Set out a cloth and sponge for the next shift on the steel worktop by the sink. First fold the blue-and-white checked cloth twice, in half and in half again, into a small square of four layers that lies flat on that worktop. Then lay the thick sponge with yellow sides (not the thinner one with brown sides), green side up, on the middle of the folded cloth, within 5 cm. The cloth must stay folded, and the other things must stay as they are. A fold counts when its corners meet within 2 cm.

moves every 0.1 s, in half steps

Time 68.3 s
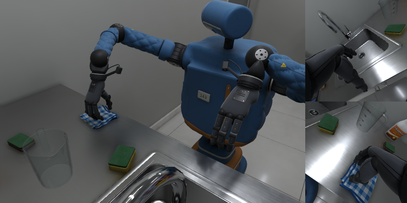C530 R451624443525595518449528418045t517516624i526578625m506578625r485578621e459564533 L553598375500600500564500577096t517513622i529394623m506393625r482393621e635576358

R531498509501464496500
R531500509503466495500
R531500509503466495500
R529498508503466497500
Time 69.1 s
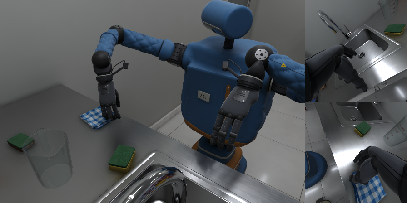C530 R464625447517593532501533406045t517516624i526578625m506578625r485578621e458566531 L553598375500600500564500577096t517513622i529394623m506393625r482393621e635576358

R526514512503470497500
R520526513503476497500
R512530513500486498500
R504528511
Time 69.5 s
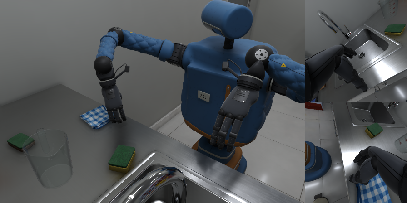C530 R467631450513592536516534407045t517516624i526578625m506578625r485578621e457568531 L553598375500600500564500577096t517513622i529394623m506393625r482393621e635576358

R499516516e501500506
R497504524
R498498526
R501498523
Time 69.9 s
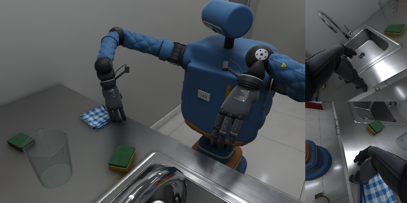C530 R466633454513592536515534407045t517516624i526578625m506578625r485578621e458569535 L553598375500600500564500577096t517513622i529394623m506393625r482393621e635575358

hold
hold
hold
R507498508r500501500
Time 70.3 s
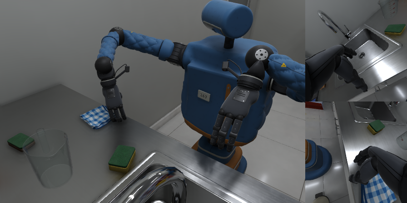C530 R466633455513592536515534407045t517516624i526578625m506578625r485578621e458569536 L553598375500600500564500577096t517513622i529394623m506393625r482393621e635575358

R509498514
R511498517
R511498515
R513496513
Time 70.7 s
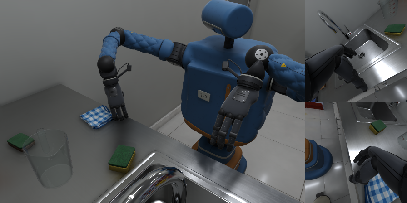C530 R468633458513592536515534407045t517516624i526578625m506578625r485578621e458570539 L553598375500600500564500577096t517513622i529394623m506393625r482393621e635575358

R514496511
hold
hold
hold
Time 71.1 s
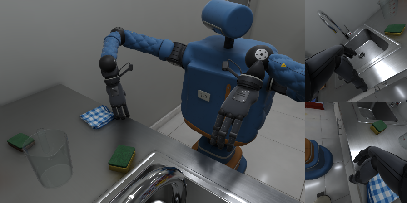C530 R470633459513592536515534407045t517516624i526578625m506578625r485578621e459570541 L553598375500600500564500577096t517513622i529394623m506393625r482393621e635575358

R507498506
R512498511
R514498511
R516496510
